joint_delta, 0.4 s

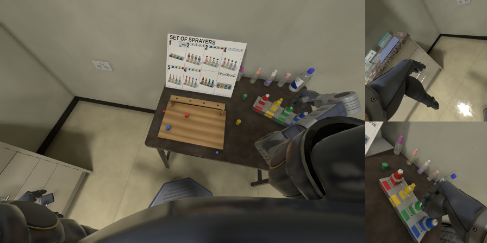R joints 56 37 20 61 21 -71 -56, 387 -658 123, 6 -2 -100, 93 -36 6, 2, tips 15 38 124, 23 54 124, 5 57 124, -10 43 56, -22 42 51. L joints 49 -22 32 130 32 -79 -32, 179 431 164, 0 0 -100, -77 -64 0, 96, tips 15 12 123, 21 -106 124, 4 -106 125, -13 -107 122, -28 -104 102. Torso joints 651. Base. Camera 94 -13 743, 46 -10 -88, -21 -98 0

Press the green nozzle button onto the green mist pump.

R502502501485500509494498t501515494i498493497m500491496r500500500l500500500 L500498498503498500503500 B500500500
